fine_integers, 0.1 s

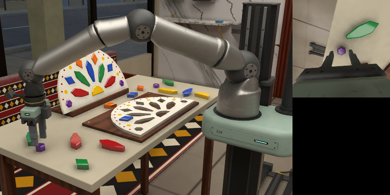R 495 -506 43, 0 0 -100, -91 -41 0, 49. Base. Camera 1150 330 527, -80 -51 -32, -54 84 1
49517,-50622,4279,-26371,17071,40,4890,0,0,0

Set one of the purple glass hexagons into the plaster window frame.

49428,-50665,3259,-26369,17069,46,4890,-17,1,0
